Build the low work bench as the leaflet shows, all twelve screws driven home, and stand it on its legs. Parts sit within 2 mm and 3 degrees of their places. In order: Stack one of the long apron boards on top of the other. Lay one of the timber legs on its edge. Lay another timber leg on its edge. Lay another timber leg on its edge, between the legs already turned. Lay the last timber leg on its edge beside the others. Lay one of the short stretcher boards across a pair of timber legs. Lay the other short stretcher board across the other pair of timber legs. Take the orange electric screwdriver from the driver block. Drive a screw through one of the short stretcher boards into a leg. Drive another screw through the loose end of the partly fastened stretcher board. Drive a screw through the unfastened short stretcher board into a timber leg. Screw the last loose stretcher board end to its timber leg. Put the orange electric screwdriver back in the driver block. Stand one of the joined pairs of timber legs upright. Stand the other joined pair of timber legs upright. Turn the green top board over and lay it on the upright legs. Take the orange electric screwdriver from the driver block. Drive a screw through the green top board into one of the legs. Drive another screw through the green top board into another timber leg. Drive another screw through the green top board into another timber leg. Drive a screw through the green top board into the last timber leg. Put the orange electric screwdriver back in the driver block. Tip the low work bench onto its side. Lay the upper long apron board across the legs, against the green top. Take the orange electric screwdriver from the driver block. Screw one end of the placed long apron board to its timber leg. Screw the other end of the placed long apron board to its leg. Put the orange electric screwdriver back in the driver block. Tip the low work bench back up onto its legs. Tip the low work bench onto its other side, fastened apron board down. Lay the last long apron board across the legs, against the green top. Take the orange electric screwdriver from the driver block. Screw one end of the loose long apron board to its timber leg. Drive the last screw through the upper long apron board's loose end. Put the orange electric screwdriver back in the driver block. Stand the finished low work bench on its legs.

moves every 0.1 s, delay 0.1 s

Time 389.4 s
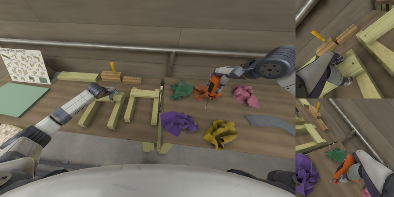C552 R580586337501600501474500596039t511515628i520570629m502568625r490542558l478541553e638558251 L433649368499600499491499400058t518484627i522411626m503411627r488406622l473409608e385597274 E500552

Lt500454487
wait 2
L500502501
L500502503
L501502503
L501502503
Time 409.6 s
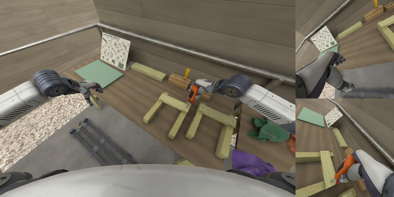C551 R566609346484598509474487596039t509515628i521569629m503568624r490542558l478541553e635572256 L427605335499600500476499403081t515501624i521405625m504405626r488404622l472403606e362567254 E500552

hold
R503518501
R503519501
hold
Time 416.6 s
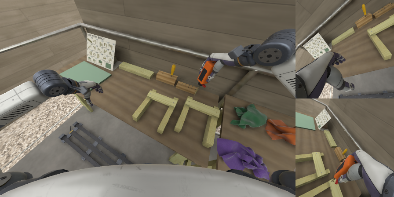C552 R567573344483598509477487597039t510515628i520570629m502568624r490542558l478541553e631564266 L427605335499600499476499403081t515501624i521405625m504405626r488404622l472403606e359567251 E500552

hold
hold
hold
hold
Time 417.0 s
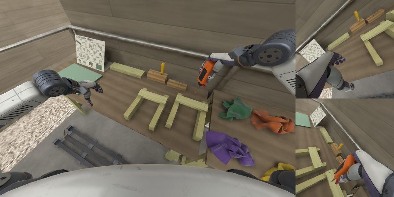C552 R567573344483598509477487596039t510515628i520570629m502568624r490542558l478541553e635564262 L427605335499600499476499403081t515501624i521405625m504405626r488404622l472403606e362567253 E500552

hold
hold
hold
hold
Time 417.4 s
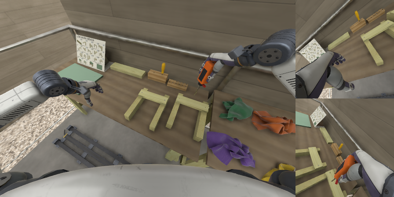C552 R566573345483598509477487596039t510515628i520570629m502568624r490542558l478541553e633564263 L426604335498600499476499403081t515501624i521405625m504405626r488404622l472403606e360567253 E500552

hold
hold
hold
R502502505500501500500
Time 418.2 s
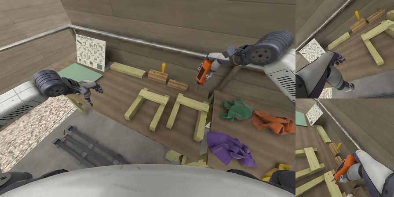C552 R568576351483598510482487598039t510515628i520570629m502568624r490542558l478541553e633566266 L427605335499600499476499403081t515501624i521405625m504405626r488404622l472403606e362567253 E500552

R508521546500510500500
R508522549500510500500
R508521551501510499500
R509521551501510499500
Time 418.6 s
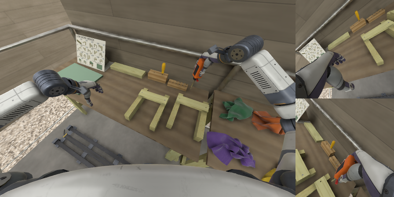C552 R571585370484598511495488599039t510515628i520570629m502568624r490542558l478541553e625573276 L427605335499600499476499403081t515501624i521405625m504405626r488404622l472403606e362567253 E500552

R510521551501510499500
R510521550501510500500
R509521550501510500500
R509522548501510500500
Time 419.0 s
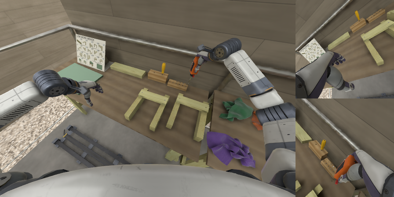C552 R575594391486598513509488599039t510515628i520570629m502568624r490542558l478541553e615577288 L427605335499600499476499403081t515501624i521405625m504405626r488404622l472403606e362567253 E500552

R508522547501510499500
R507523544501510499500
R506523541501509499500e469494525
R505521532501507499500
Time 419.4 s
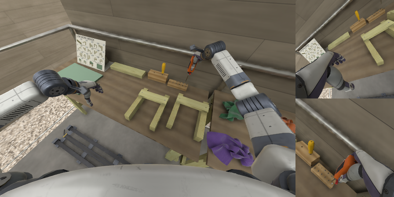C552 R578602408488598515520488597039t510515628i520570629m502568624r490542558l478541553e602578299 L427605335499600499476499403081t515501624i521405625m504405626r488404622l472403606e362567253 E500552

R505517522501505499500
R502512511
R501507504501501500500
R500503500
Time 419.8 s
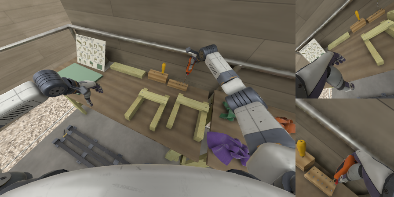C552 R580611418490598515527488596039t510515628i520570629m502568624r490542558l478541553e594576305 L427605335499600499476499403081t515501624i521405625m504405626r488404622l472403606e362567253 E500552

hold
hold
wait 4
R500497499
hold
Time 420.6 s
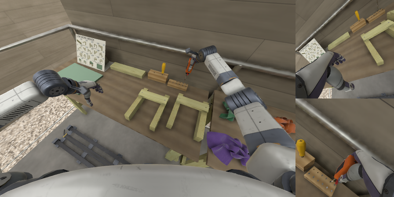C552 R579612418489598516527487595039t510515628i520570629m502568624r490542558l478541553e593577305 L427605335499600499476499403081t515501624i521405625m504405626r488404622l472403606e362567253 E500552

hold
hold
R500502501
R501505502
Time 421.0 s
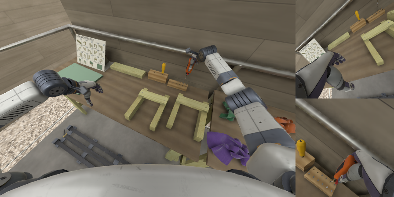C552 R580611418489598516527487595039t510515628i520570629m502568624r490542558l478541553e594577305 L427605335499600499476499403081t515501624i521405625m504405626r488404622l472403606e362567253 E500552

R501507502
R500508502
R499508502
R499507501
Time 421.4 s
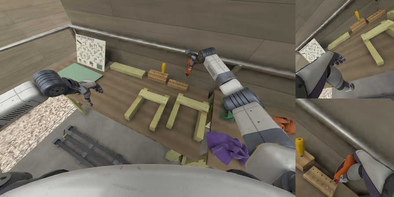C552 R580615419489598516527487595039t510515628i520570629m502568624r490542558l478541553e592577306 L427605335499600499476499403081t515501624i521405625m504405626r488404622l472403606e362567253 E500552

R500506500
R501505500
R500504500
R500504500
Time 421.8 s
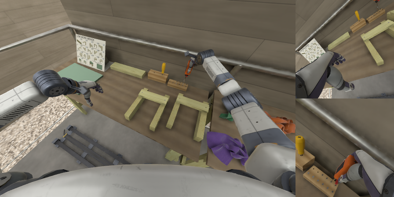C552 R580617420489598516527487595039t510515628i520569629m502567624r490542558l478541553e591578306 L427605335499600499476499403081t515501624i521405625m504405626r488404622l472403606e362567253 E500552

R500504500
hold
hold
hold
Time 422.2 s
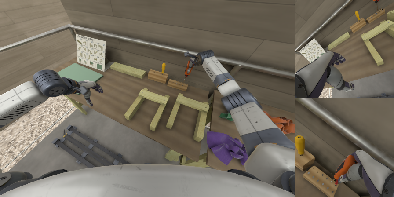C552 R580618420489598516527487595039t510515628i520569629m502567624r490542558l478541553e591578306 L427605335499600499476499403081t515501624i521405625m504405626r488404622l472403606e362567253 E500552

hold
R500502500
R500499501
R500498501
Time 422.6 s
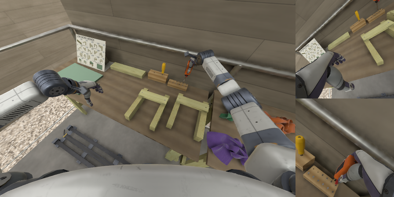C552 R580618420489598516527487595039t510515628i520569629m502568624r490542558l478541553e591578306 L427605335499600499476499403081t515501624i521405625m504405626r488404622l472403606e362567253 E500552

R500496501
R500493500
R500491500
R500490499
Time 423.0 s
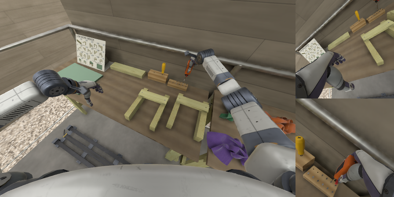C552 R580616420489598516527488595039t510515628i520569629m502567624r490542558l478541553e591578306 L427605335499600499476499403081t515501624i521405625m504405626r488404622l472403606e362567253 E500552

R500489499
R500487500
R500485500
R500484500
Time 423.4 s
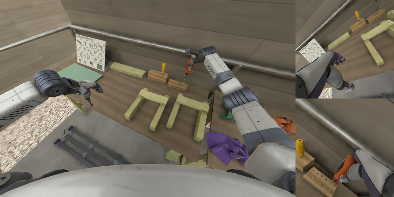C552 R580612420489598516527487595039t510515628i520569629m502567624r490542558l478541553e591577306 L427605335499600499476499403081t515501624i521405625m504405626r488404622l472403606e362567253 E500552

R500482499
R500477499
R499471499
R499468499
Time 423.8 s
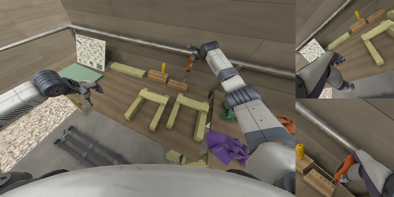C552 R580605420489598516527487595039t510515628i520569629m502567624r490542558l478541553e592574307 L427605335499600499476499403081t515501624i521405625m504405626r488404622l472403606e362567253 E500552

R499470499
R499481500
hold
R500499500
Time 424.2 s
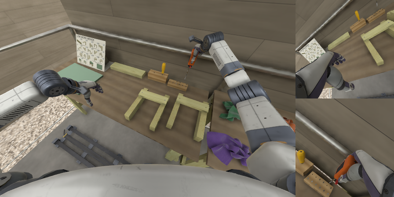C552 R580595420489598516527487595039t510515628i520569629m502567624r490542558l478541553e593570308 L427605335499600499476499403081t515501624i521405625m504405626r488404622l472403606e362567253 E500552

hold
hold
hold
R498496495500499500500
R495494489500497500500
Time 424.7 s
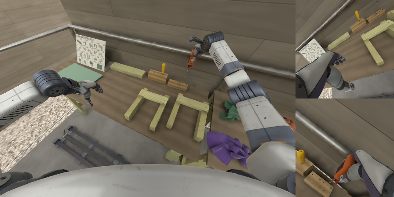C552 R580595420489598516527487595039t510515628i520569629m502567624r490542558l478541553e592570308 L427605335499600499476499403081t515501624i521405625m504405626r488404622l472403606e362567253 E500552

R491491477500494499500e521506486
R488489466500490499500e529508479
R483489456500487500500e532510475
R480491451500485501500e531511473
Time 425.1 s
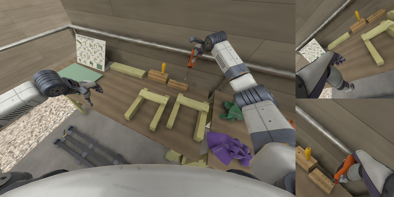C552 R576592411489598516520487597039t510515628i520569629m502567624r490542558l478541553e600572303 L427605335499600499476499403081t515501624i521405625m504405626r488404622l472403606e362567252 E500552

R479492448499483500500e530509471
R480493448499483500500e527506472
R480493448499483500500e525503473
R480494450499483501500e522501475
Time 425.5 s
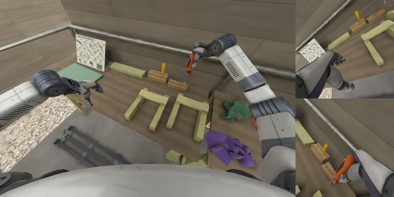C552 R568589391486598513498486599039t510515628i520569629m502567624r490542558l478541553e612576292 L427605335499600499476499403081t515501624i521405625m504405626r488404622l472403606e362567253 E500552

R481495453499483501500
R483496458499485500500
R487501468499489500500
R491506478499492500500
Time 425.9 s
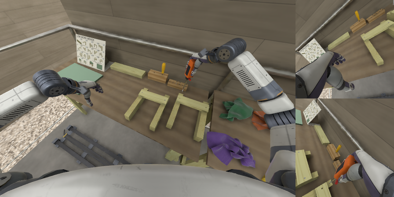C552 R561588372484598510476486596039t510515628i520569629m502567624r490542558l478541553e620576282 L427605335499600499476499403081t515501624i521405625m504405626r488404622l472403606e362567253 E500552

R495508489
R499506496
R500503499
hold
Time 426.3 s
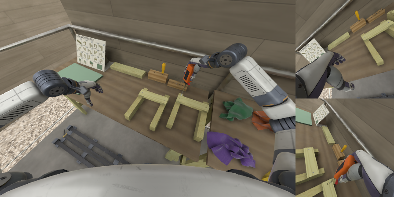C552 R558590366483598508470487594039t510515628i520569629m502567624r490542558l478541553e622577279 L427605335499600499476499403081t515501624i521405625m504405626r488404622l472403606e362567253 E500552

hold
R500499500
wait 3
R499504501
R499509502
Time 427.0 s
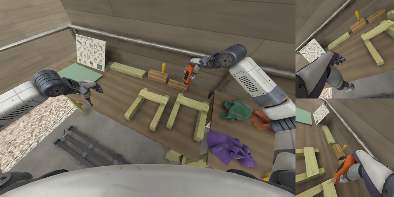C552 R558591366483598508470487594039t510515628i520569629m502567624r490542558l478541553e622577279 L427605335499600499476499403081t515501624i521405625m504405626r488404622l472403606e362567253 E500552

R498512502
R499511502
R499511501
R499510500
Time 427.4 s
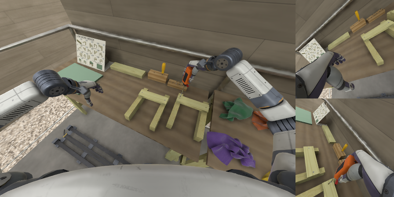C552 R558595367483598508470487594039t510515628i520569629m502567624r490542558l478541553e622579278 L427605335499600499476499403081t515501624i521405625m504405626r488404622l472403606e362567253 E500552

R499507499
R500505499
hold
hold
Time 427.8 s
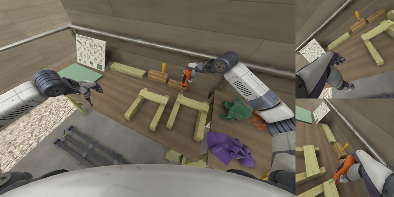C552 R557599367483598508470487594039t510515628i520569629m502567624r490542558l478541553e621580278 L427605335499600499476499403081t515501624i521405625m504405626r488404622l472403606e362567253 E500552

hold
R501499501
R501495500
R500487501
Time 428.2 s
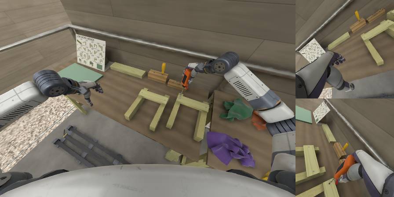C552 R558599367483598508470487594039t510515628i520569629m502567624r490542558l478541553e622580278 L427605335499600499476499403081t515501624i521405625m504405626r488404622l472403606e362567253 E500552

R500479500
R501478499
R501484498
R501492500
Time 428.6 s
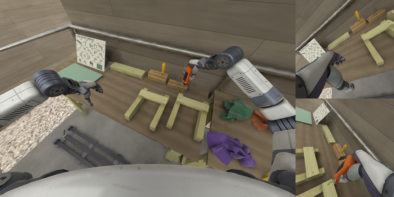C552 R558593367483598508470487594039t510515628i520569629m502567624r490542558l478541553e621578279 L427605335499600499476499403081t515501624i521405625m504405626r488404622l472403606e362567253 E500552

R501499501
R500502500
hold
hold
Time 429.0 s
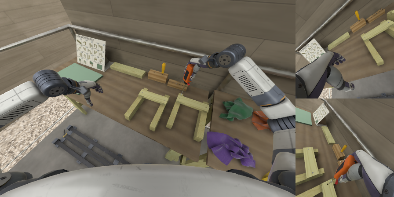C552 R558591367483598508470487594039t510515628i520569629m502567624r490542558l478541553e621578279 L427605335499600499476499403081t515501624i521405625m504405626r488404622l472403606e362567253 E500552

hold
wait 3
R500503500
R499508499
R499512498
